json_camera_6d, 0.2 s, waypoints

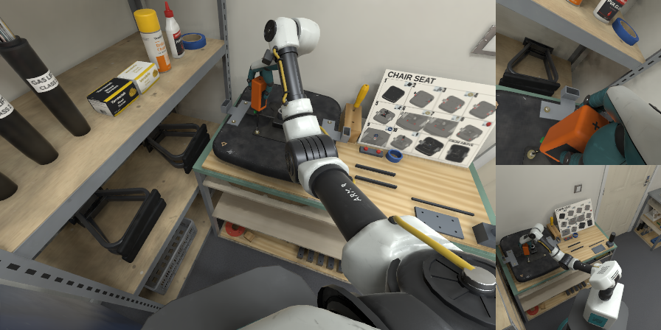R 41 -249 712, -3 62 78, -72 -56 41, 36, tips 17 19 125, 24 70 126, 6 70 125, -11 43 56, -22 42 51. Base. Head -20 50. Camera 677, 0 -63 -78
{"arm": {"position": [0.041, -0.249, 0.712], "rotation": [-0.694, 0.549, -0.466, -0.719, -0.558, 0.413], "gripper": 0.036, "thumb": [0.017, 0.019, 0.125], "index": [0.024, 0.070, 0.126], "middle": [0.006, 0.070, 0.125], "ring": [-0.011, 0.043, 0.056], "little": [-0.022, 0.042, 0.051]}, "base": [0.000, 0.000, 0.000], "head": [-0.348, 0.873]}

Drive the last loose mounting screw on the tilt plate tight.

{"arm": {"position": [0.041, -0.249, 0.712], "rotation": [-0.695, 0.545, -0.469, -0.718, -0.558, 0.416], "gripper": 0.022, "thumb": [0.018, 0.054, 0.113], "index": [0.022, 0.053, 0.120], "middle": [0.005, 0.054, 0.119], "ring": [-0.010, 0.042, 0.056], "little": [-0.021, 0.041, 0.052]}, "base": [0.000, 0.000, 0.000], "head": [-0.347, 0.873]}
